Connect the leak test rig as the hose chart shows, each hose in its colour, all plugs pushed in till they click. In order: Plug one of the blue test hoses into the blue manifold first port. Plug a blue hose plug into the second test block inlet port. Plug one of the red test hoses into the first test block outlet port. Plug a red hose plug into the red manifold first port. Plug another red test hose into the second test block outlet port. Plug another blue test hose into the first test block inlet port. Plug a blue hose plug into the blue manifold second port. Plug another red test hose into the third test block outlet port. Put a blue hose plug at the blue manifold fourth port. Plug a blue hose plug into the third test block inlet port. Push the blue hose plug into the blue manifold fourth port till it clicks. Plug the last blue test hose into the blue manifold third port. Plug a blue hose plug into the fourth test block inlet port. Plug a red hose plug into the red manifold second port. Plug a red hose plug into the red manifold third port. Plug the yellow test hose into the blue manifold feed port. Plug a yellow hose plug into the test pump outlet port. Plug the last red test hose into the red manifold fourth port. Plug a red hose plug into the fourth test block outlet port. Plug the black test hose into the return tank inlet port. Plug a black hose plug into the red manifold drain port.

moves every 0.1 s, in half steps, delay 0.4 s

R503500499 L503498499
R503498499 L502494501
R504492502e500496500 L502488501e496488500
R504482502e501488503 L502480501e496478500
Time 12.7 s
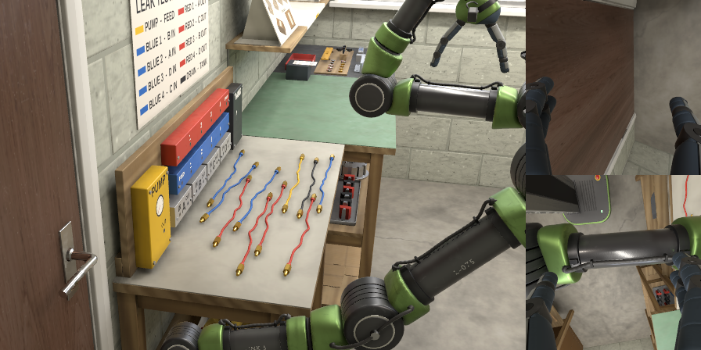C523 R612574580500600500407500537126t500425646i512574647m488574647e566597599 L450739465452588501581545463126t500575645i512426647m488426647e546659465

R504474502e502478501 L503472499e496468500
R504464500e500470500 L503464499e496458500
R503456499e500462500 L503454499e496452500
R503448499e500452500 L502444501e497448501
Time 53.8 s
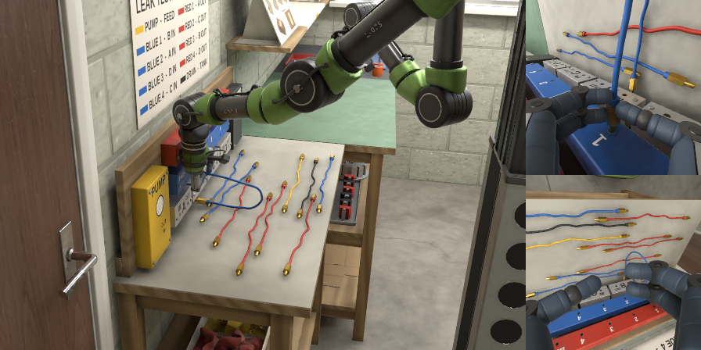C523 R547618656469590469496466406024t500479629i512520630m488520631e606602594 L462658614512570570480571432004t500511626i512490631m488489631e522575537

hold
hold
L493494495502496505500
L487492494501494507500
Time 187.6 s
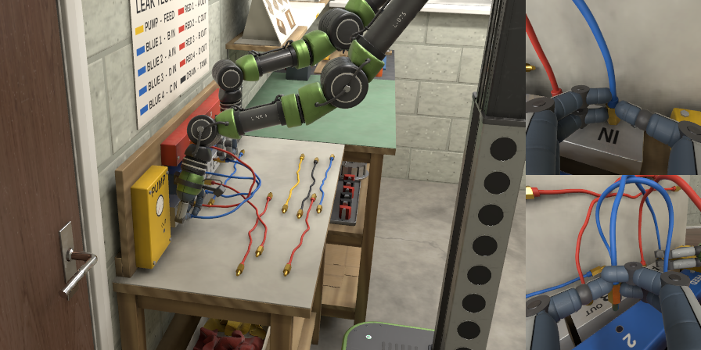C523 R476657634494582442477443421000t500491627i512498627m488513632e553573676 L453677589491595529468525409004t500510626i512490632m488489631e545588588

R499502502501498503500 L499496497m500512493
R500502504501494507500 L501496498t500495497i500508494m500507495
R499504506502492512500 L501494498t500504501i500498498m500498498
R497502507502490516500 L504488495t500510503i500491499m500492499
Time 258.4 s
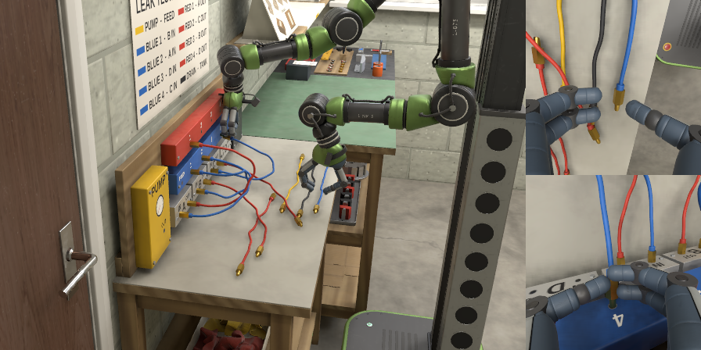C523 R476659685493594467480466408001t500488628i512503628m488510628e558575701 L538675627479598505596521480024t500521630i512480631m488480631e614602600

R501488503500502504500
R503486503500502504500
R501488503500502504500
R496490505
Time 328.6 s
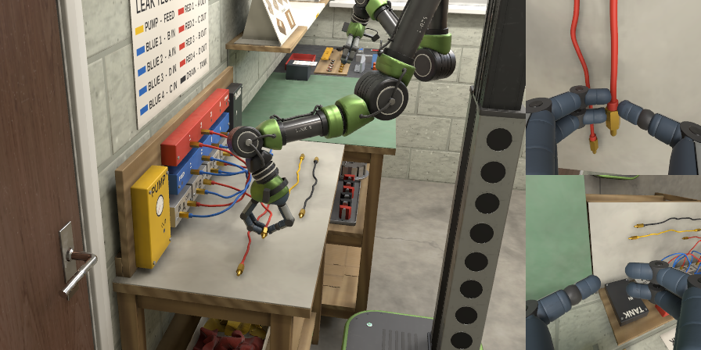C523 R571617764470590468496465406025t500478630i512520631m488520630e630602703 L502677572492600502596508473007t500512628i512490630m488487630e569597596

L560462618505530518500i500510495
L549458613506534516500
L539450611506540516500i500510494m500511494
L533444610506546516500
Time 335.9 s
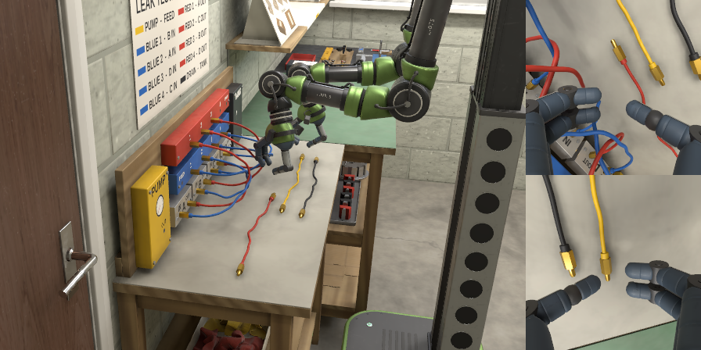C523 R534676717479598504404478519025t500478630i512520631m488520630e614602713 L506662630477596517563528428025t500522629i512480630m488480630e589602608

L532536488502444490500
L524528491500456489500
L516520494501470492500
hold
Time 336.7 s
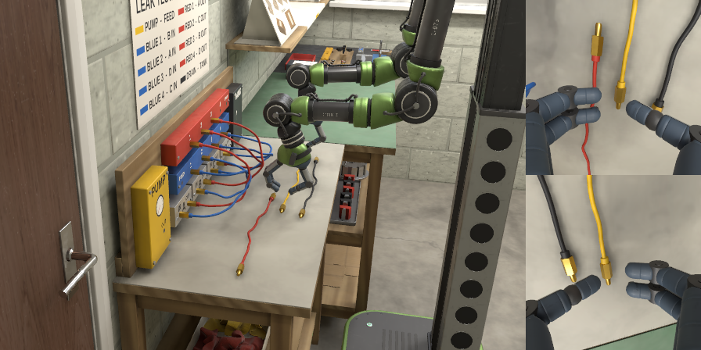C523 R534676716479598503405479521025t500478630i512520631m488520630e613602713 L515676625478598505596522483025t500522629i512480630m488480630e593603606

hold
hold
hold
R500498500
R499498502
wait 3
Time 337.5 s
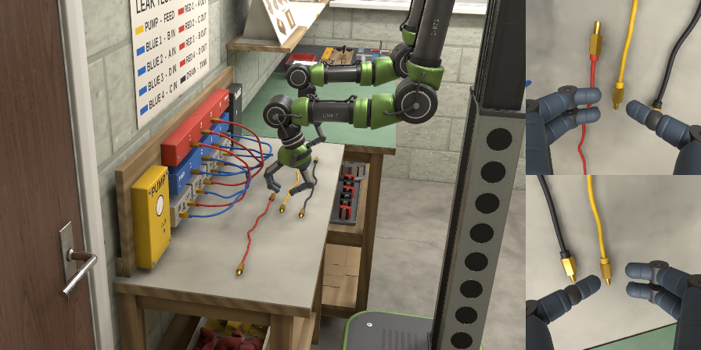C523 R534676716479598503405479521025t500478630i512520631m488520630e613602713 L515676625479598504596521484025t500522629i512480630m488480630e593603606

R506534501499498487500 L498532504497502488500
R512566503496496474500 L495562507493504475500
R510574502497496472500 L493570506494504473500
R506556502 L494556504495502481500
R504534500 L500536500
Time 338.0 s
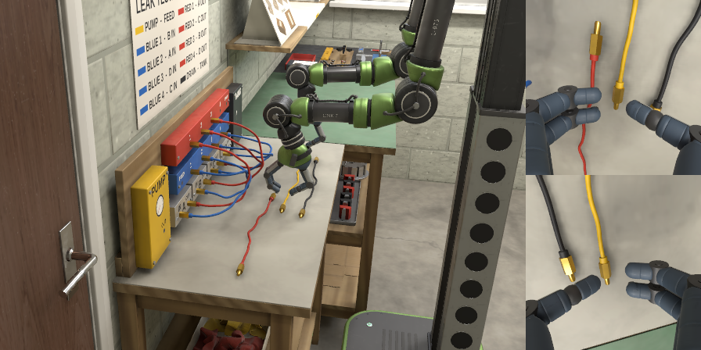C523 R533676716479598503405479521025t500478630i512520631m488520630e613602713 L515676625479598504596521484025t500522629i512480630m488480630e593603606

R507520499 L507520499
R507512499500500500500 L508512497500500500500t500500501
Lt500501502
L503510497t500503503
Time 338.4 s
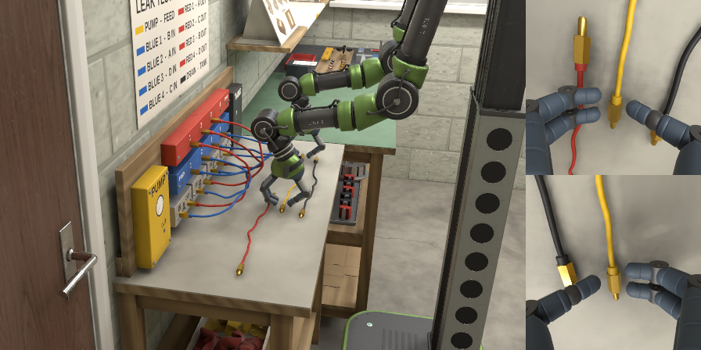C523 R535687717492600501402492520025t500478630i512520631m488520630e603601714 L514687626492600502598508482025t500522629i512480630m488480630e581601609

Rt500501503i500496500m500496500 Lt500500503i500504500m500504500
R500508500t500502502i500495500m500495500 Lt500499503i500505500m500505500
Ri500495500m500495500 Lt500499503
Rt500502502i500495500m500495500 Lt500498503i500505500m500505500
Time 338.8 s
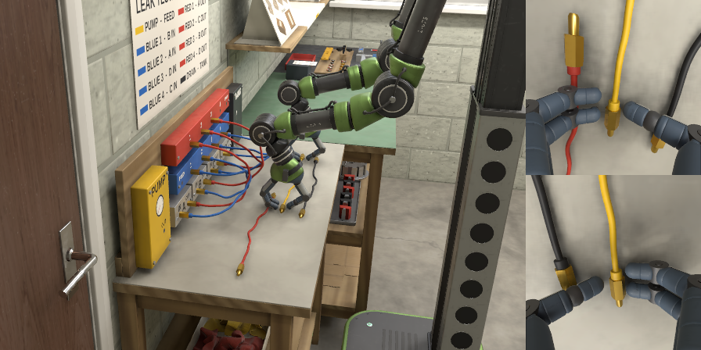C523 R535689716493600501402493520021t500482627i512520631m488520630e601600714 L515688626494600501598506482021t500518627i512480630m488480630e579600610

Rt500502502i500495500m500495500 L498508499i500505500m500505500
Rt500497503i500495500m500501500 Lt500503503i500505500m500499500
Rt500499501i500499499m500498499 Li500505500m500499500
R497504501t500505498i500496497m500495497 L498506499i500505500
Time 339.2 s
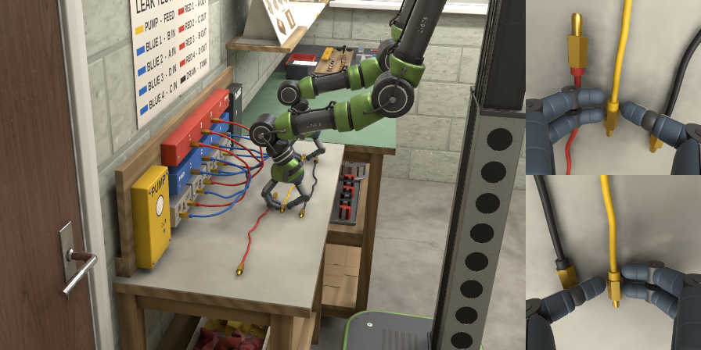C523 R536689716494600501402494520015t500484627i512516631m488516630e601600714 L515689626494600501598506482015t500515627i512483631m488484630e579600610

R498500499t500510495i500493495m500490495 L501504498t500503502i500505500
R498494499t500511494i500491495m500490495 L501498498i500505500
R498488499m500490495 L501492498i500506500
R501480498t500510495i500491496 L503484499
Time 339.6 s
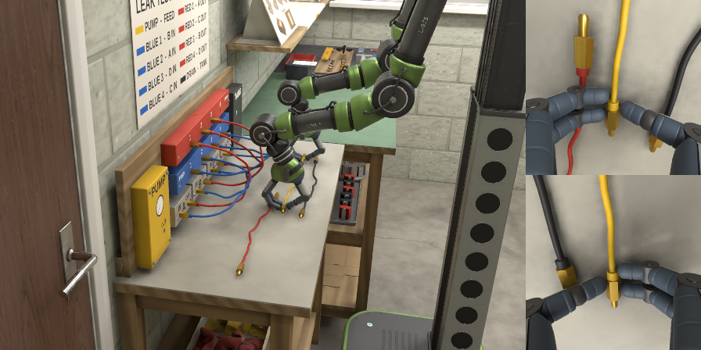C523 R536689716494600501402494520012t500485627i512513631m488515631e601600714 L515688626494600501598506482012t500515627i512488631m488484631e579600610

R502474494501500503500t500507498i500493497m500492497 L504474500500500504500i500501499m500501500
R500456491502500512500t500508497i500492496m500491496 L507458505503500512500t500495498i500503497m500504498
R501448487503502519500i500491495m500490495 L507446509506500522500t500492496i500505496m500507497
R500456491501502518500t500509495m500489494 L507456509505500519500t500490495i500507496m500508496
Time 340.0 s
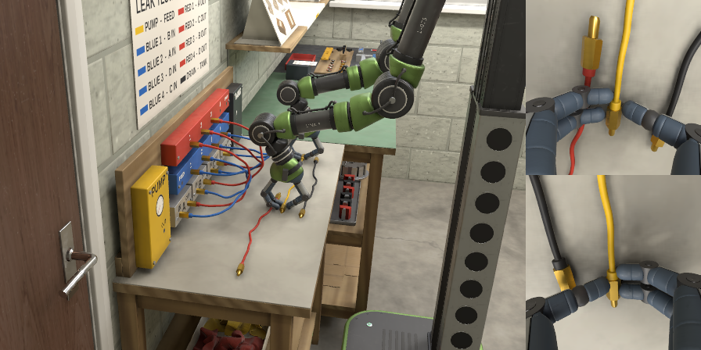C523 R535688716493600501402493520005t500489625i512511629m488511629e602600714 L515688626494600501598506482012t500517629i512492632m488484631e579601610

R502476494 Lt500497502i500501501m500504501
Lt500499503i500498502m500502502
Lt500499504i500497503m500502503
Lt500497501m500504501
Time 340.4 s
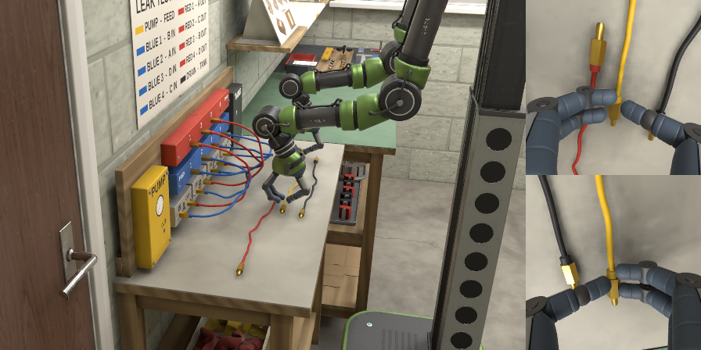C523 R534682715488599502403488520005t500489626i512511630m488511630e607602713 L515682627488599502598512482006t500514628i512496629m488487630e586602608

Lt500496501m500504500
Lt500498499i500501499m500502499
Lt500494496i500505497m500505497
L504496495t500496497i500503498m500502498
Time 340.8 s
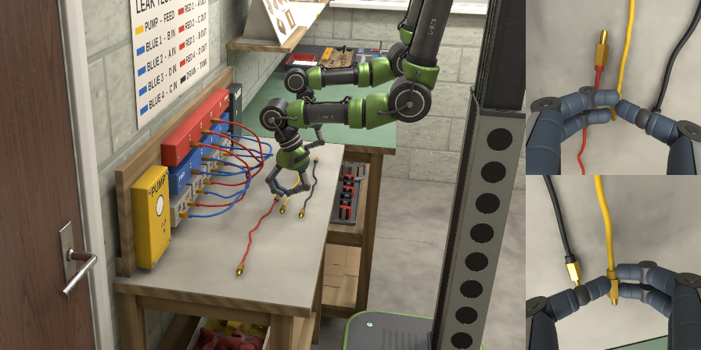C523 R534679715484599502403484520005t500489626i512510630m488511630e610602713 L515679627483599503597517482000t500510629i512497630m488492630e589602607

L503492493500500504500t500499499i500500499m500500499
L502490490502498505500t500510501i500490500m500489501
L503490493501498507500t500512501i500484501m500488501
L502492494t500514501i500485501m500486501
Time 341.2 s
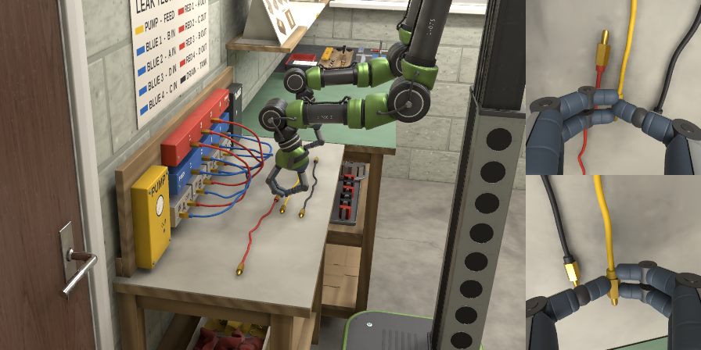C523 R534679715484599502403484520005t500489626i512510630m488511630e610602713 L515679627483599503597517482000t500507629i512497630m488495630e589602607

Li500490501
hold
L503498499
hold
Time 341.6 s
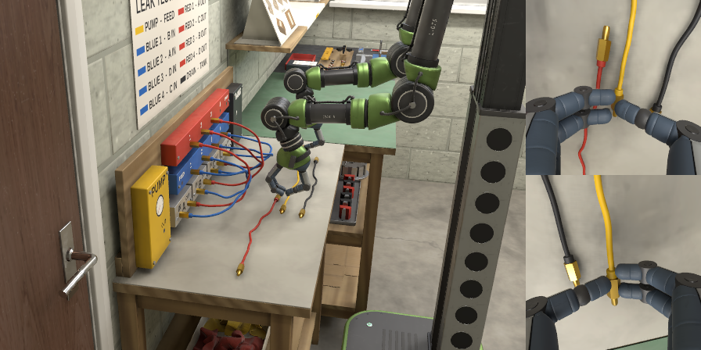C523 R534679715484599502403484520005t500489626i512510630m488511630e610602713 L515678626481598504597519483006t500513629i512490630m488489630e591603607

hold
L502526496498504488500
L503552493495508476500
L501562492493508475500
L501552494495504481500
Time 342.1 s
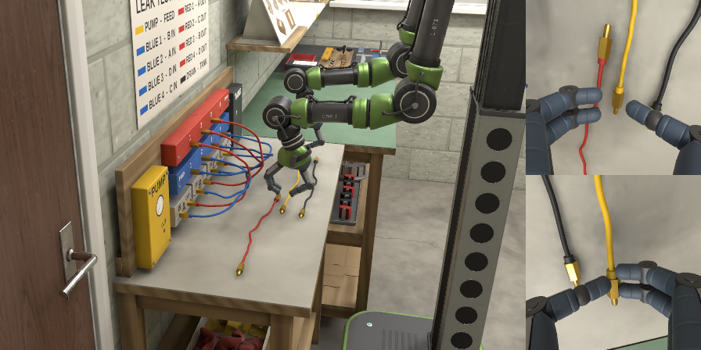C523 R534679715484599502403484520005t500489626i512510630m488511630e610602713 L515677626480598504596521483024t500521629i512481631m488480630e592603607

L499534497
L500520500
L503510499
L501510498t500500501
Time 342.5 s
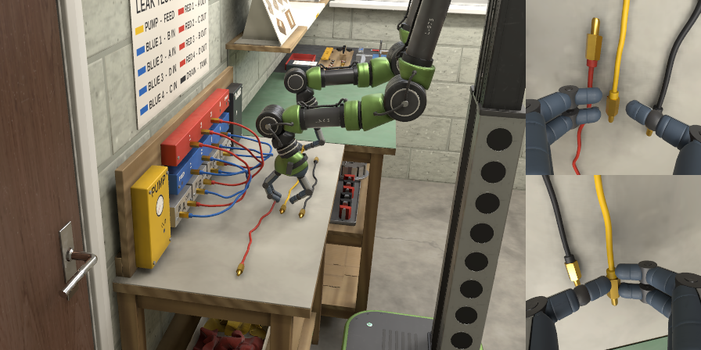C523 R534679715484599502403484520005t500489626i512510630m488511630e610602713 L516684625490599502597511479024t500521629i512480631m488480630e585602608

Lt500501502
Lt500507503i500495500m500495500
Lt500510503i500492500m500493500
L500508500t500511503i500491500
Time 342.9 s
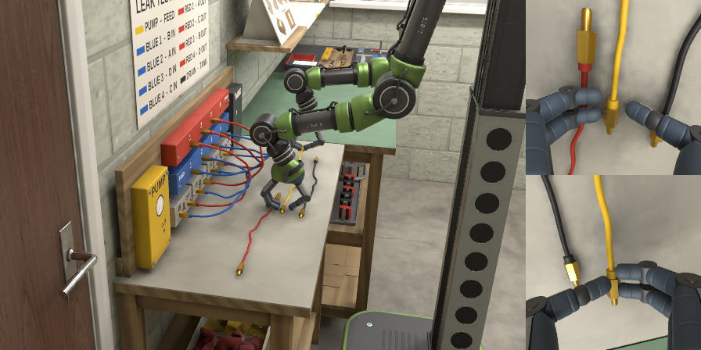C523 R534679715484599502403484520005t500489626i512510630m488511630e610602713 L516688624494600501598506479023t500520628i512480631m488480630e580601609

Lt500511503i500493500
Lt500501503i500503500m500505500
Lt500499502i500504500m500505500
Lt500498502
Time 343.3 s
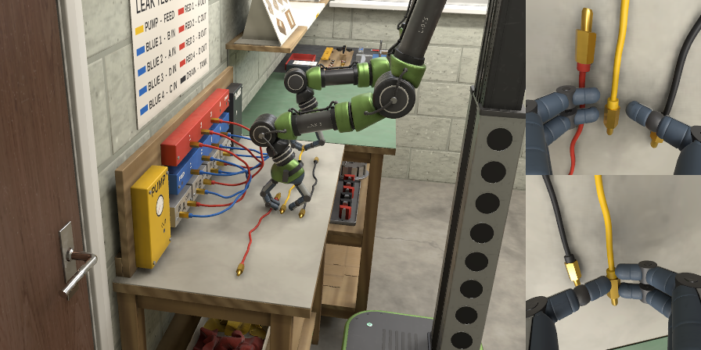C523 R534679715484599502403484520005t500489626i512510630m488511630e610602713 L515688625494600501598506479028t500522628i512477630m488477630e579601609

Lt500499502i500505500m500503500
Lt500502502i500502500m500500501
Lt500500501i500502499m500502499
Lt500496500i500504499m500505498
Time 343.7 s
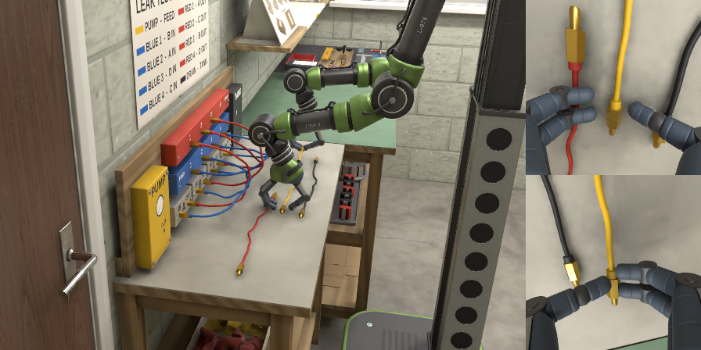C523 R534679715484599502403484520005t500489626i512510630m488511630e610602713 L515688625495600501598505479030t500522627i512474630m488477630e579601609

Lt500493498i500506498m500507497
Li500505498
Lt500496500i500504499m500504499
Lt500507505i500498502m500495502
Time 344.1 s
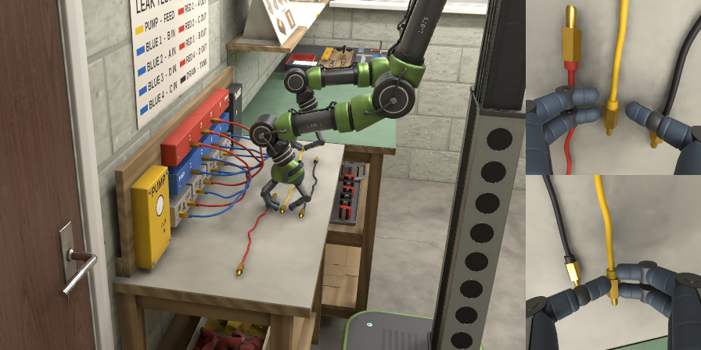C523 R534679715484599502403484520005t500489626i512510630m488511630e610602713 L515688624495600501598505479025t500521627i512478630m488479631e579601609

Lt500507505i500501502m500497502
Lt500506504i500503502
Lm500499501
L505502498i500505500
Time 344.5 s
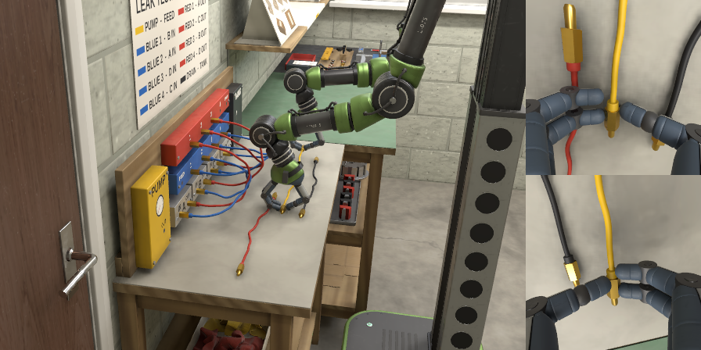C523 R534679715484599502403484520005t500489626i512510630m488511630e610602713 L515689625494600501598506479014t500514625i512482628m488485628e579601609

L505498498i500505500
L505494498i500505500
Rt500509496i500491495m500488493 L503490497i500505500
L503484499i500505500
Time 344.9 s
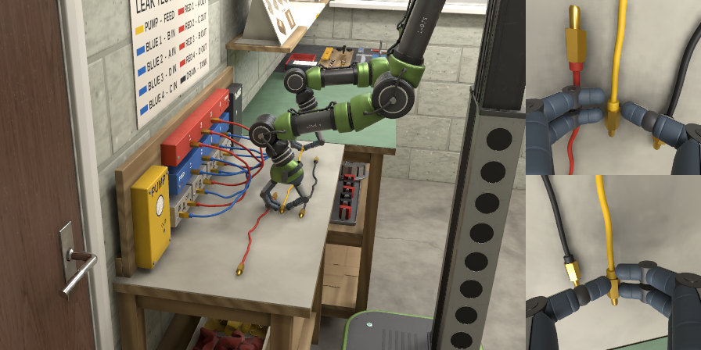C523 R534679715484599502403484520005t500489626i512510630m488511630e610602713 L515689625494600502598506479016t500516626i512484630m488482630e579601609

L503474503500500504500i500505500
L507460509503500512500i500505500
L510450511504500521500i500505500
L509458508505500519500i500505500
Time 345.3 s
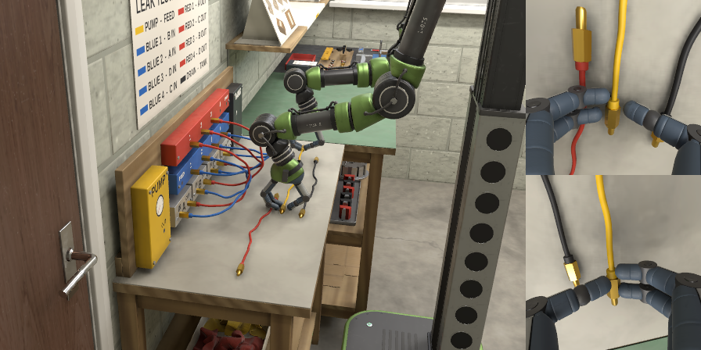C523 R534679715484599502403484520005t500489626i512510630m488511630e610602713 L515688624494600502598506479017t500519629i512489631m488481631e580601609

Lt500495498i500503498m500504499
Lt500497500i500501500m500503500
Lt500496501i500499500m500505500
Lt500497502m500504501
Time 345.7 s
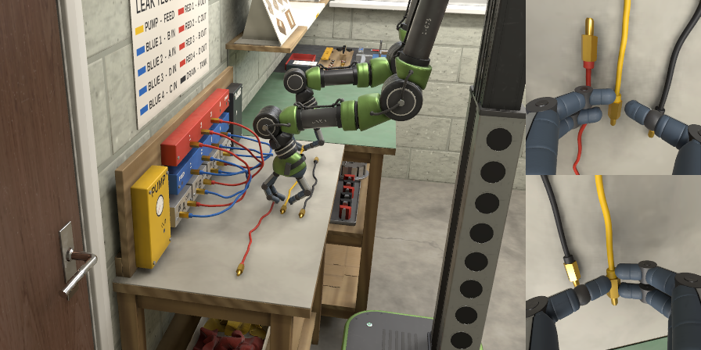C523 R534679715484599502403484520004t500489627i512510630m488511631e610602713 L515682626488599503597512479015t500520629i512494631m488481631e586602608

Lt500496500m500505500
Lt500495500m500505500
L504498500t500495500m500505500
L514500504t500495500m500505500
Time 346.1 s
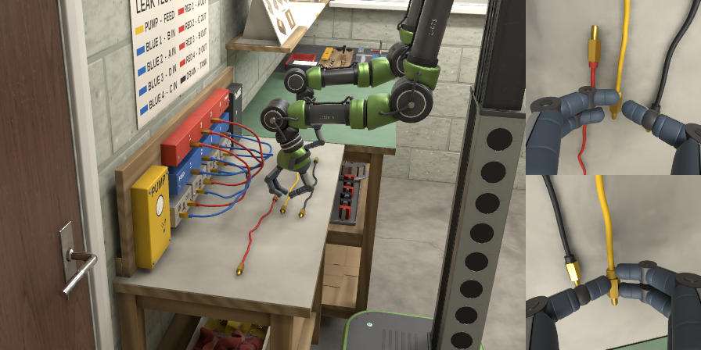C523 R534679715484599502403484520004t500489627i512510630m488511631e610602713 L516679626483599504596517479009t500517629i512497630m488485630e590602607

L526504509500498500500t500495500m500505500
L531516514498498495500t500495500m500505500
L527528514498498488500t500495497i500504498m500504498
L516534509497500486500t500490493i500508495m500507495
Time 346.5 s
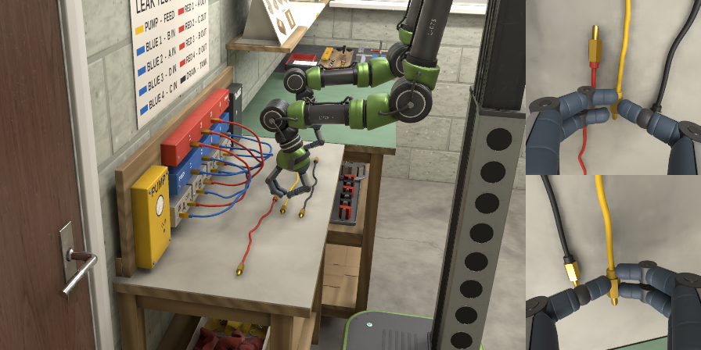C523 R534679715484599502403484520004t500489627i512510630m488511631e610602713 L516679626483599504596517479002t500512630i512496631m488490631e590602607

L507532503497500486500t500488491i500510494m500509494
L503522499497500488500t500494494i500504496m500504496
Lt500508500i500491500m500491501
L503502499t500519503i500481502m500484502
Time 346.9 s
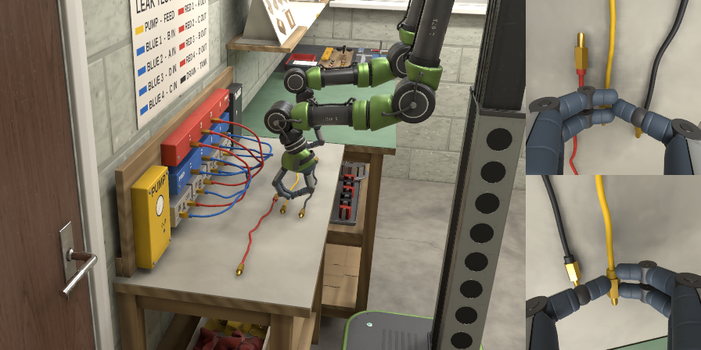C523 R534679715484599502403484520004t500489627i512510630m488511631e610602713 L520682628486599503597514480000t500506629i512496631m488495631e591603607

Lt500518503i500477502m500479502
Lt500517503i500484502m500484502
Li500490500m500489501
Li500496500
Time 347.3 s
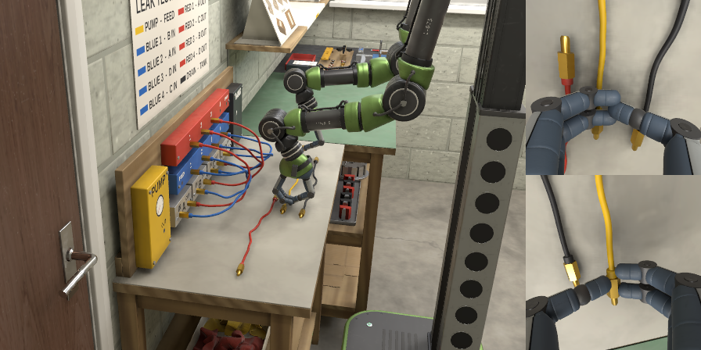C523 R534679715484599502403484520004t500489627i512510630m488511631e610602713 L521686628493600501598507480000t500504626i512497628m488496628e586602609

Lt500502500
hold
Lt500499500i500501500m500501500
L503488499501500507500t500497499
